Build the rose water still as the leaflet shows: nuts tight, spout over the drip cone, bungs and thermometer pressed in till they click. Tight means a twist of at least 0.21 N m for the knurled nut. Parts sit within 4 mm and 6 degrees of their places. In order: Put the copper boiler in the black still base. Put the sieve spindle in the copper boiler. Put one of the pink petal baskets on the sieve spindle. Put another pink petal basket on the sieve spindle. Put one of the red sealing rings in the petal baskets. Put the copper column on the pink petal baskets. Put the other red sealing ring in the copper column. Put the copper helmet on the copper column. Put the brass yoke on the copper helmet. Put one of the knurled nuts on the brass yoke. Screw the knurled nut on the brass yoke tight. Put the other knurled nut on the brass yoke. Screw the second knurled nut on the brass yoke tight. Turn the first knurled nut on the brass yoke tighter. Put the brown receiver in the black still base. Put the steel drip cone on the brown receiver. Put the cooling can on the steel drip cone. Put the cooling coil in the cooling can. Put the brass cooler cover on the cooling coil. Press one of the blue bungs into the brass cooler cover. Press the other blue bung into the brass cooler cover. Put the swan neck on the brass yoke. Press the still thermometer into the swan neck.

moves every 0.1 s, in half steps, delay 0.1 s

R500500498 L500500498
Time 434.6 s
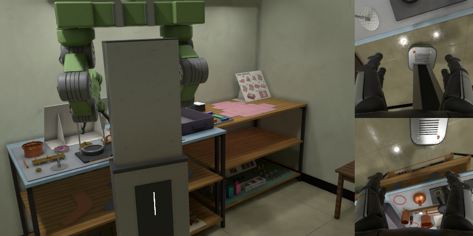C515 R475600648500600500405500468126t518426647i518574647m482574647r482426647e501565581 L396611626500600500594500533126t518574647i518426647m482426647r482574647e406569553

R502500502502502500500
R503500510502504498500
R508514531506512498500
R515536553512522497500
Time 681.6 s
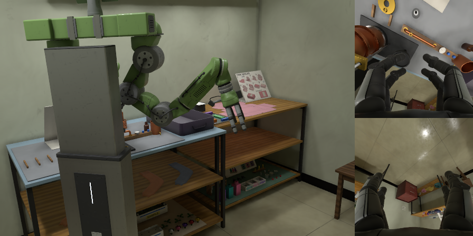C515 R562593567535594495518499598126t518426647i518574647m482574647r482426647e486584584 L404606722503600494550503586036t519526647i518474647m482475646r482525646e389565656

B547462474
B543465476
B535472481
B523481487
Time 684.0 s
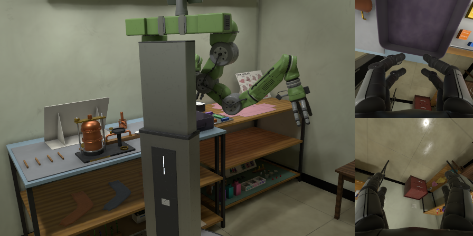C515 R639595586530594484545501589126t518426647i518574647m482574647r482426647e566584622 L531608780500600493573505568036t519526647i518474647m482475646r482525646e493565719

B526488488
B513494494
hold
hold
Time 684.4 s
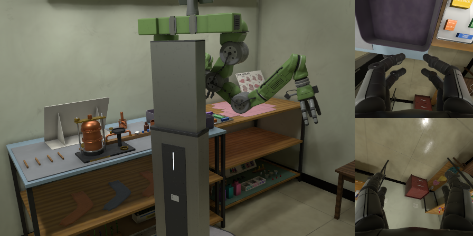C515 R647595587529594484548500588126t518426647i518574647m482574647r482426647e576584627 L547607785499600493575505566036t519526647i518474647m482475646r482525646e506565725

hold
hold
hold
hold
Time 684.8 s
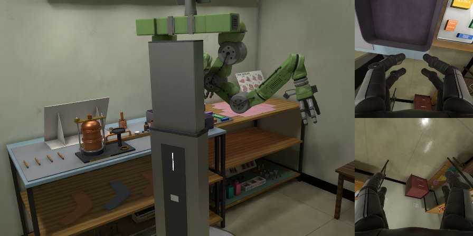C515 R645594587530594484548500588126t518426647i518574647m482574647r482426647e576584627 L545607784500600494575504566036t519526647i518474647m482475646r482525646e507565725

hold
hold
hold
L476502503500496500500
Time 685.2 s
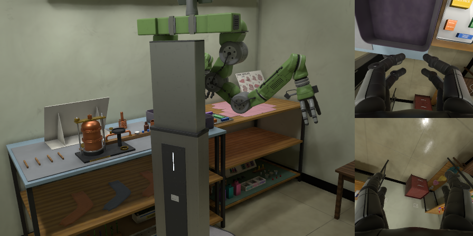C515 R647595587530594484548500588126t518426647i518574647m482574647r482426647e576584627 L546607785500600493575505566036t519526647i518474647m482475646r482525646e507565726

L453510511500490500500e478500495
L423518519502482500500
L396526524502478500500
L376530527502474500500
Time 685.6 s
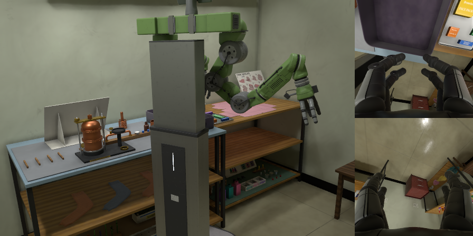C515 R646595587530594484548500588126t518426647i518574647m482574647r482426647e576584627 L538609787500600494570504571036t519526647i518474647m482475646r482525646e502565725

L368528528502472500500
L370524528502472500500
L374520529502472500500
L374514527502474502500
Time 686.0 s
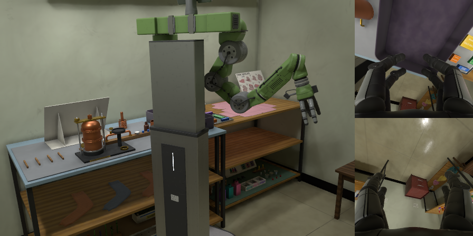C515 R646595587530594484548500588126t518426647i518574647m482574647r482426647e576584627 L512615792502600495556503583036t519526647i518474647m482475646r482525646e492570723

L372506524502476502500
L367496514502478502500
L363486506502480500500
L370472498500482500500
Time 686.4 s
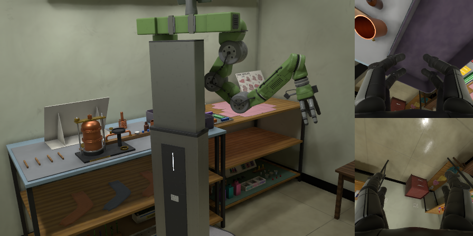C515 R646595587530594484548500588126t518426647i518574647m482574647r482426647e576584627 L486617797503600497540502592036t519526647i518474647m482475646r482525646e483571724

L376460497500484502500
L376454497498486502500
L372454496498486502500
L372456496500482502500
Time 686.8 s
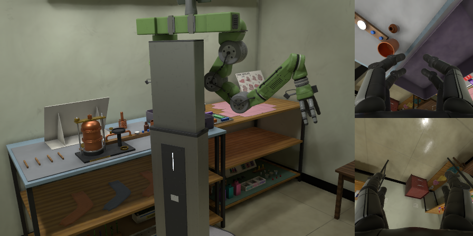C515 R646595587530594484548500588126t518426647i518574647m482574647r482426647e576584627 L459610797504600497529502596036t519526647i518474647m482475646r482525646e474566726

L372458496500478502500
L368462494500474502500
L364464494500468502500
L364468502500464500500
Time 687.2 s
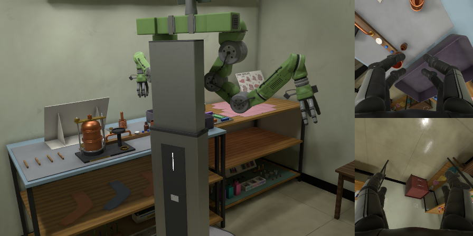C515 R646595587530594484548500588126t518426647i518574647m482574647r482426647e576584627 L432601796504600496514503599036t519526647i518474647m482475646r482525646e462558731

L367470510500460500500
L369474514500458502500
L369478514500456502500e418454537
L375478513502458502500e418454533
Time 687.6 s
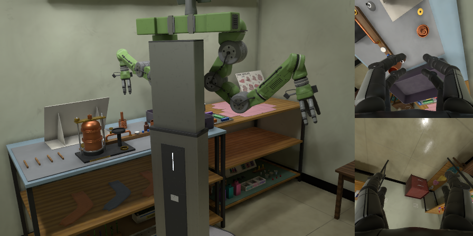C515 R646595587530594484548500588126t518426647i518574647m482574647r482426647e576584627 L405596797506600496487504599036t519526647i518474647m482475646r482526646e445550739

L385478511502462502500
L405480508502468502500
L432482506504476502500
L462490504504486504500
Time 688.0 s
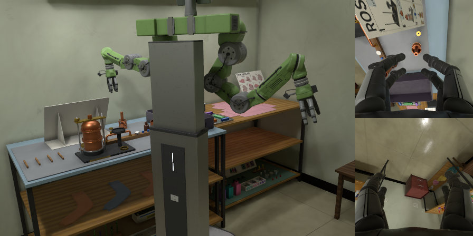C515 R646594587530594484548500588126t518426647i518574647m482574647r482426647e576584627 L381592799507600497461506592036t519526647i518474647m482475646r482526646e429538745

hold
hold
hold
L502498500500500500500
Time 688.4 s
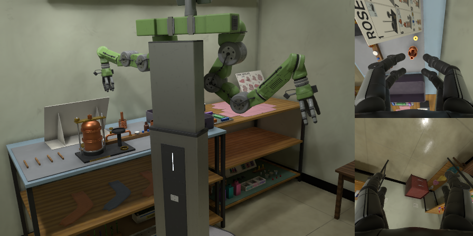C515 R646595587530594484548500588126t518426647i518574647m482574647r482426647e576584627 L376591800506600499455504589036t519526647i518474647m482475646r482526646e426535746

hold
hold
hold
hold
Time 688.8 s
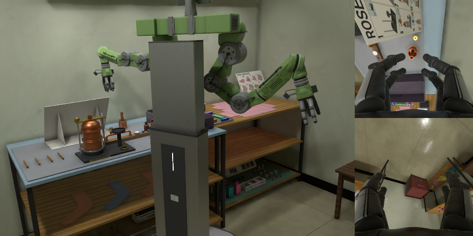C515 R646594587530594484548500588126t518426647i518574647m482574647r482426647e576584627 L376591800506600498455504589036t519526647i518474647m482475646r482526646e425534746

hold
hold
L506498496
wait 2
L502498496
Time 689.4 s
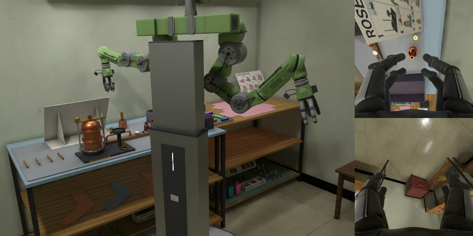C515 R646595587530594484548500588126t518426647i518574647m482574647r482426647e576584627 L376591800506600499455504589036t519526647i518474647m482475646r482526646e426535746

hold
hold
R502504498 L502500496
R502512498e498510502 L502508498e500510500
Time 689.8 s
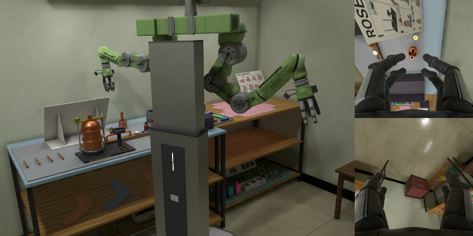C515 R646595587530594484548500588126t518426647i518574647m482574647r482426647e576584627 L376591800506600499455504589036t519526647i518474647m482475646r482526646e426535746

R502522498e498520500 L502520498e500520500
R500532498e498532500 L500530498e500530500
R500540498e500540500 L500538496e500540500
R500550498e498548500 L502546496e500548500
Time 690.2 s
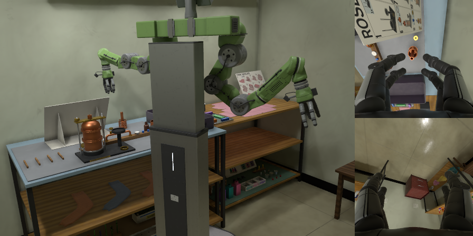C515 R646599587530594484548500588126t518426647i518574647m482574647r482426647e576588627 L377595800506600498455504589036t519526647i518474647m482475646r482526646e426539746

R502558498e498554502 L502554498e500554500
R502558498e498556502 L502556498e500554500
R502554498e498554502 L500550498e500552500
R500548498e500548500 L500544498e500548500
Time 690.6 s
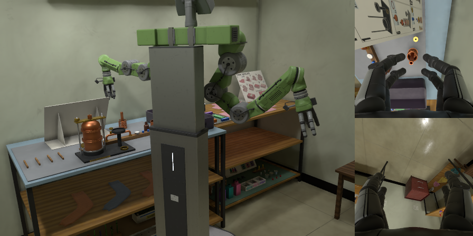C515 R646610587530594484548500588126t518426647i518574647m482574647r482426647e576599627 L377606800506600498455504589036t519526647i518474647m482475646r482526646e426550746

R500548498e500546500 L500542498e500546500
R500546498e500546500 L502542498e500544500
R500548498e500546500 L502544496e500546500
R502548498e500546500 L502546498e500546500
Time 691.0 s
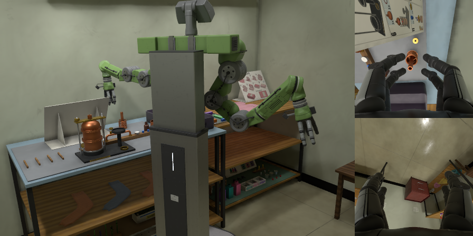C515 R646620587530594484548500588126t518426647i518574647m482574647r482426647e576609627 L376616800506600498455504589036t519526647i518474647m482475646r482526646e426560746

R502548498e500546500 L500546498e500548500
R502546498e500546500 L500544498e500546500
R500546498e498546500 L500542496e500546500
R500546498e498544500 L502542496e500544500
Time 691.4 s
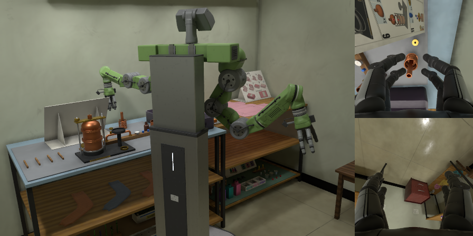C515 R646629587530594484548500588126t518426647i518574647m482574647r482426647e576619627 L376626800506600498455504589036t519526647i518474647m482475646r482526646e426570746

R500542498e498542500 L502540498e500542500
R500540498e500540500 L502538498e500540500
R502540498e500540500 L502538498e500540500
R502542498e500540500 L500538498e500540500
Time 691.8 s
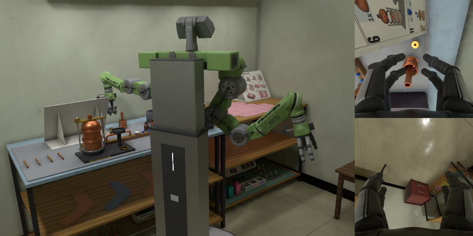C515 R646638587530594484548500588126t518426647i518574647m482574647r482426647e576628627 L377635800506600499455504589036t519526647i518474647m482475646r482526646e426578746

R502544498e500542500 L500540498e500542500
R500544498e498542500 L500540498e500542500
R500542498e498540500 L502540498e500542500
R500538498e500538500 L502536498e500538500
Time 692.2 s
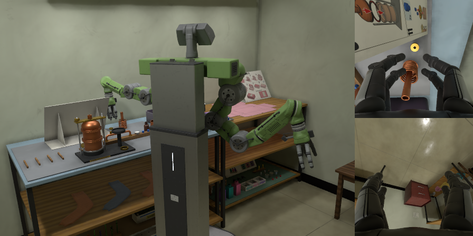C515 R646647587530594484548500588126t518426647i518574647m482574647r482426647e576636627 L376643800506600498455504589036t519526647i518474647m482475646r482526646e426587746

R500532498e500534500 L502530496e500536500
R502524498e502526498 L500520496e498528500
R502514498e502514498 L500510498e498516500
Le500504500
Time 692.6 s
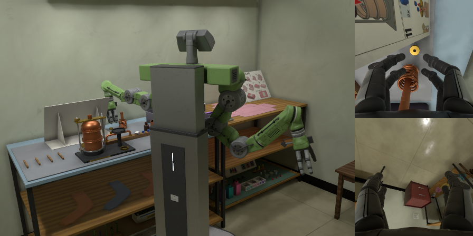C515 R646653587530594484548500588126t518426647i518574647m482574647r482426647e576643627 L377650800506600499455504589036t519526647i518474647m482475646r482526646e426594746

L502498498
hold
hold
L502502498
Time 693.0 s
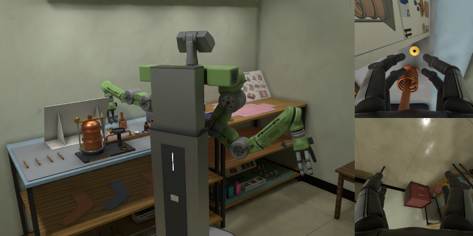C515 R646654587530594484548500588126t518426647i518574647m482574647r482426647e576644627 L377650800506600499455504589036t519526647i518474647m482475646r482526646e426595746

L502522496500502502500
L502544494500504504500
L502554496
L502548498
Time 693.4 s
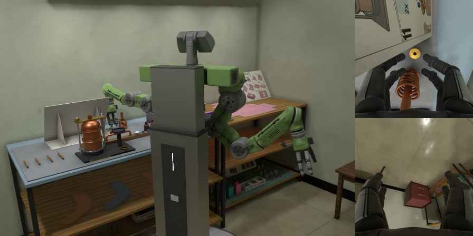C515 R646654587530594484548500588126t518426647i518574647m482574647r482426647e576644627 L377656800505600498457504590036t519526647i518474647m482475646r482526646e427598746

L502528498500500500500
hold
L500502498
hold
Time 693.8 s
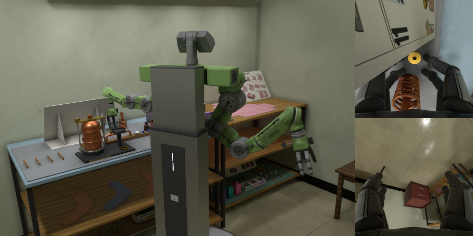C515 R646654587530594484548500588126t518426647i518574647m482574647r482426647e576644627 L377661800505600498457504590036t519526647i518474647m482475646r482526646e427602745

R500500498
hold
Lt500497500i500503500m500502500r500497500
L502500498t500495500i500506500m500504500r500495500
Lm500504500
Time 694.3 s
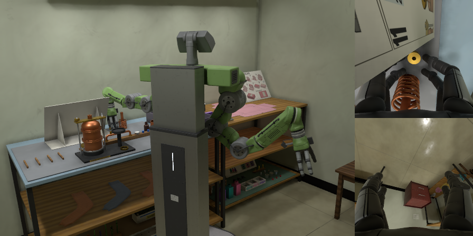C515 R646654587530594484548500588126t518426647i518574647m482574647r482426647e576644627 L377661800504600498457504590033t518525647i518475647m482475646r482524646e427602746

L502498498t500495500i500506500m500504500r500495500
L502498498t500495500i500506500m500504500r500495500
L502500500t500499500i500501499m500504500r500495500
Li500500499m500504500r500495500
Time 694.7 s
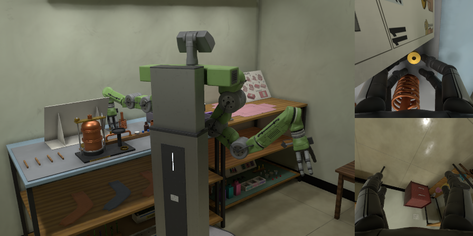C515 R646654587530594484548500588126t518426647i518574647m482574647r482426647e576644627 L377661800504600498457504590025t519520647i518479648m482480646r482519647e427602746

Lt500501499m500504500r500495500
Lt500501500m500504500r500495500
Lm500504500r500495500
Lm500504500r500495500
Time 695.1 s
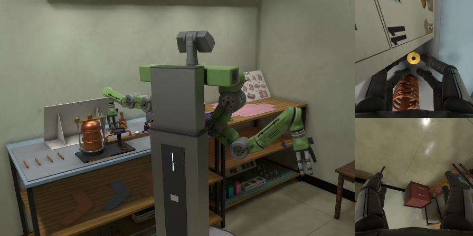C515 R646654587530594484548500588126t518426647i518574647m482574647r482426647e576644627 L377661800505600498457504590026t519520646i518478647m482485646r482513647e427602746

Lm500504500r500495500
Lm500504500r500495500
Lm500504500r500495500
Lm500505500r500496500
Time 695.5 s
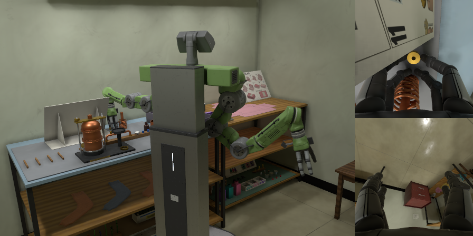C515 R646654587530594484548500588126t518426647i518574647m482574647r482426647e576644627 L377661800505600498457504590026t519520646i518478647m482489646r482507647e427602746

hold
Lm500505500
Lt500498500i500504499m500503499r500496498
Lt500493498i500511497m500509495r500489495
Lt500489496i500517494m500515492r500483491
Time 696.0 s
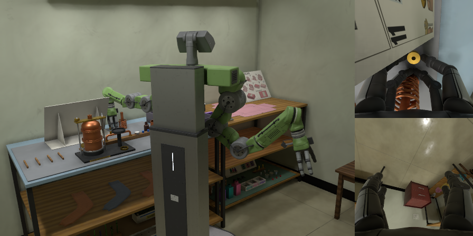C515 R646654587530594484548500588126t518426647i518574647m482574647r482426647e576644627 L377661800505600498457504590026t519520646i518478647m482492647r482506647e427602746

L502500496t500488496i500517494m500516492r500483491
Lr500483491
hold
L502498498
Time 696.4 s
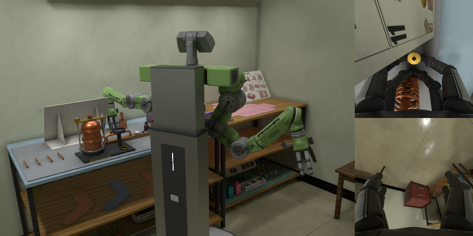C515 R646654587530594484548500588126t518426647i518574647m482574647r482426647e576644627 L377661800504600498457504590022t519519646i518481646m482493646r482504646e427602746

Lt500490496i500514495m500514493r500485492
Lt500493498i500509497m500509496r500490495
Lt500495499i500506498m500507497r500492497
hold
Li500507498
hold
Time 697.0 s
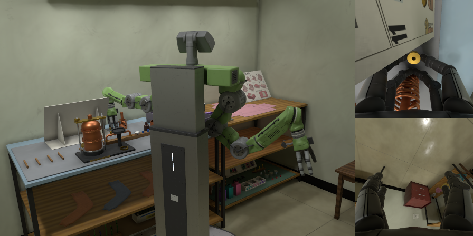C515 R646654587530594484548500588126t518426647i518574647m482574647r482426647e576644627 L377661800505600498457504590023t519519647i518479646m482493646r482504647e427602746

R500496498 L502494498
R500490498e500488500 L502486498e500486500
R500480498e498480500 L500476498e498476500
R502472498e498470500 L500466498e498466502
R502464498e500464500 L500460498e500462500
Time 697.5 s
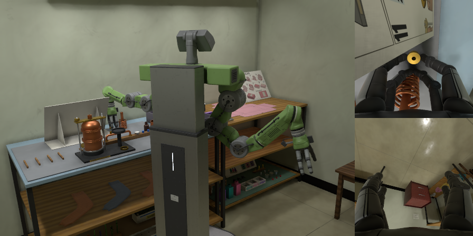C515 R646652587530594484548500588126t518426647i518574647m482574647r482426647e576641627 L377659800505600498457504590023t519519647i518480646m482492646r482504647e427599746

R500456498e500456500 L500452498e500458500
R500450498e500452500 L502448498e500454500
R500448498e500450500 L502446498e500450500
R502452498e500450500 L502450496e500450500
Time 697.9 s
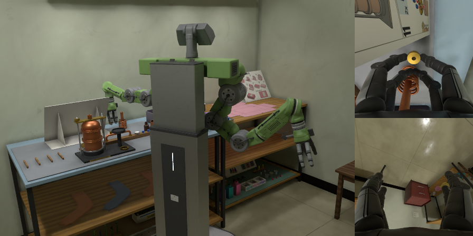C515 R646643587530594484548500588126t518426647i518574647m482574647r482426647e576633627 L377650800505600498457504590023t519519647i518480646m482492646r482504647e427591746

R502454498e500452500 L500450496e500452500
R500456498e498454500 L500452498e498454500
R500456498e498456500 L500452498e498454502
R500456498e500456500 L502452498e500454500
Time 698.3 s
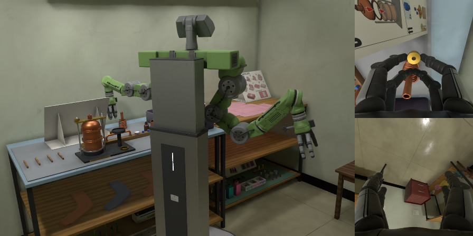C515 R646632587530594484548500588126t518426647i518574647m482574647r482426647e576623627 L377640800505600498457504590023t519519647i518480646m482492646r482504647e427581746

R502454498e500454500 L502450498e500454500
R502458498e498456502 L502454498e500456500
R502458498e498456502 L500452498e498456500
R500458498e500458500 L500456496e500456500
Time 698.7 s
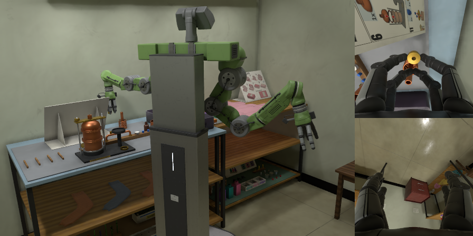C515 R646623587530594484548500588126t518426647i518574647m482574647r482426647e576613627 L377630800505600498457504590023t519519647i518480646m482492646r482504647e427572746

R500458498e500458500 L500454498e500456500
R500460498e498458500 L502458496e500458500
R502458498e498456500 L502452498e500456500
R502458498e500456500 L502454496e500456500
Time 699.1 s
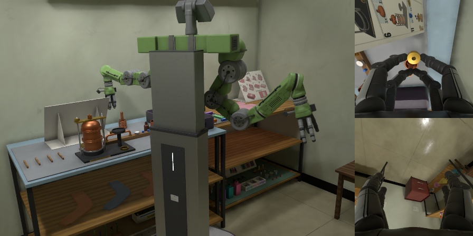C515 R646614587530594484548500588126t518426647i518574647m482574647r482426647e576605627 L377622800505600498457504590023t519519647i518480646m482492646r482504647e427563746

R502456498e500456500 L500454498e500456502
R500458498e500458500 L500456498e498456502
R500460498e498460500 L500456498e500458500
R500462496e498462500 L502460496e500460500
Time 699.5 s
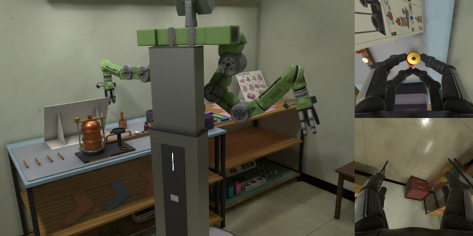C515 R646605587530594484548500588126t518426647i518574647m482574647r482426647e576596627 L377613800505600498457504590023t519519647i518480646m482492646r482504647e427554746

R502460496e500460500 L502458496e500460500
R502462498e498460500 L502458498e500460500
R502462498e498460502 L502458498e500460502
R500464498e498462502 L502458498e500460500
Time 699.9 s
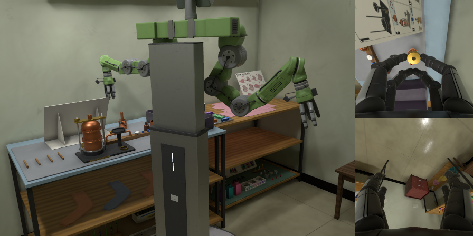C515 R646597587530594484548500588126t518426647i518574647m482574647r482426647e576587627 L377605800505600498457504590023t519519647i518480646m482492646r482504647e427546746

R500462498e500462500 L500458496e500460500
R500462498e500462500 L500460496e500460500
R502462498e500460500 L502460496e500460500
R502460496e498458500 L502456498e500458502
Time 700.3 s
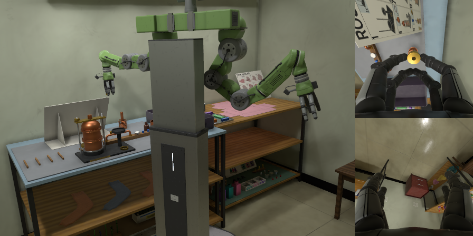C515 R646589587530594484548500588126t518426647i518574647m482574647r482426647e576579627 L377597800505600498457504590023t519519647i518480646m482492646r482504647e427538746

R502460496e498458500 L502456498e500458502
R500464498e498464502 L502460498e500460502
R500472498e498470502 L502468496e500466500
R500480498e496476502 L500478496e500472500
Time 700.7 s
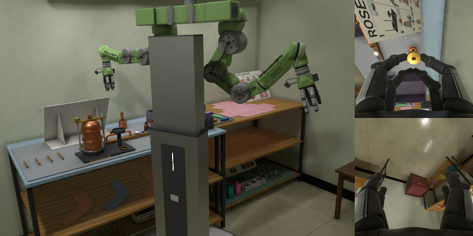C515 R646581587530594484548500588126t518426647i518574647m482574647r482426647e576571627 L377588800505600498457504590023t519519647i518480646m482492646r482504647e427529746

R502488496e498484502 L500486496e500484500
Re500496500 Le500494502
R502500498e500500500 Lt499494497i501507498e500498500
L502496498
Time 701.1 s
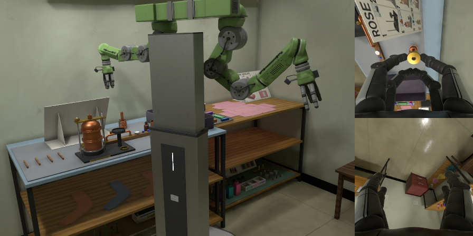C515 R646578587530594484548500588126t518426647i518574647m482574647r482426647e576568627 L377586800505600498457504590023t519519647i518480646m482492646r482504647e427526746

hold
hold
B501499503
B504497511
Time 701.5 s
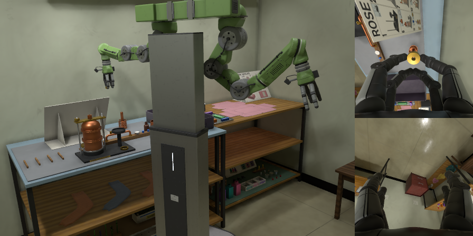C515 R646578587530594484548500588126t518426647i518574647m482574647r482426647e576568627 L377586800505600498457504590023t518519646i518479646m482492646r482504647e427526746

B508493525
B512490539
B517486552
B521484562
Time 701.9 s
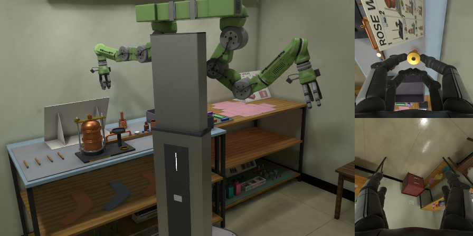C515 R652578597531594486543500590126t518426647i518574647m482574647r482426647e581568632 L370586792505600498451504587023t518519646i518479646m482492646r482504647e424526741

B524482570
B525481576
B526480578
B526480578
